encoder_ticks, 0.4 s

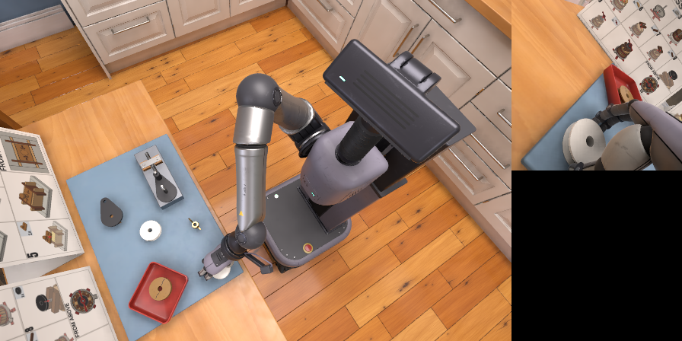R joints 148 4 48 111 -81 -45 94, 461 70 826, 0 0 -100, 100 2 0, 50, tips 12 8 105, 20 70 105, 5 69 105, -8 34 55. Torso joints 556. Base. Camera 442 142 1640, -23 -31 -92, -87 49 6
3731,2095,2589,3310,1130,1535,3118,50,12,8,105,20,70,105,5,69,105,-8,34,55,556,0,0,2048

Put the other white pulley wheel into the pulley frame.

3750,2138,2626,3283,1185,1481,3035,34,14,26,103,19,60,104,5,59,103,-8,34,52,556,0,0,2048
